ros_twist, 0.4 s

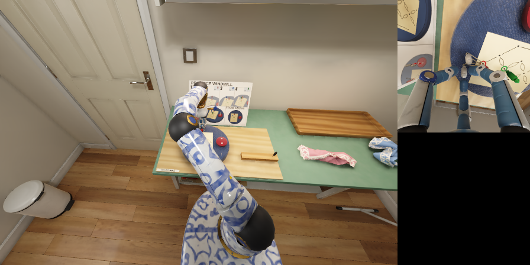R 613 143 909, 1 0 -100, -94 34 0, 24, tips 0 -20 147, 17 9 147, -17 10 146. Base. Head 0 50. Camera 17 151 1539, 64 0 -77, 0 -100 0

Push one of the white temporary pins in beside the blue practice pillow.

twist: {linear: {x: 0.001, y: 0.001, z: -0.026}, angular: {x: 0.00, y: 0.00, z: 0.00}}
gripper: {position: 0.024}
thumb: {thumb_x: 0.000, thumb_y: 0.000, thumb_z: 0.000}
index: {index_x: 0.000, index_y: 0.000, index_z: 0.000}
middle: {middle_x: 0.000, middle_y: 0.000, middle_z: 0.000}
cmd_vel: {linear: {x: 0.000, y: 0.000}, angular: {z: 0.000}}
head: {pan: 0.00, tilt: 0.00}
